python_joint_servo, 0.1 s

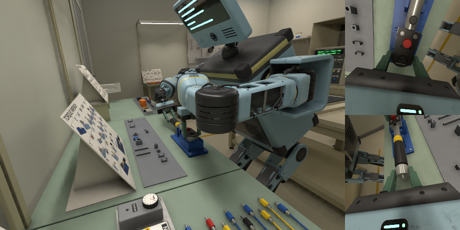R joints 103 93 -91 128 -43 55 -79, 328 -268 57, -6 82 -57, 99 0 -11, 32. L joints 119 15 -87 125 89 -94 20, 330 11 71, 0 0 -100, -100 1 0, 56. Torso joints 327. Base. Camera 631 651 368, -31 -91 -28, -94 34 -6
right.servo_j([1.791, 1.630, -1.587, 2.226, -0.749, 0.953, -1.384])
right.gripper.move(0.032)
left.servo_j([2.082, 0.258, -1.513, 2.183, 1.551, -1.643, 0.346])
left.gripper.move(0.056)
torso.move(0.327)
base.move(0.000, 0.000, 0.000)

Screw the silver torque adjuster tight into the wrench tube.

right.servo_j([1.783, 1.571, -1.567, 2.171, -0.726, 1.046, -1.254])
right.gripper.move(0.000)
left.servo_j([2.082, 0.259, -1.513, 2.184, 1.550, -1.643, 0.347])
left.gripper.move(0.046)
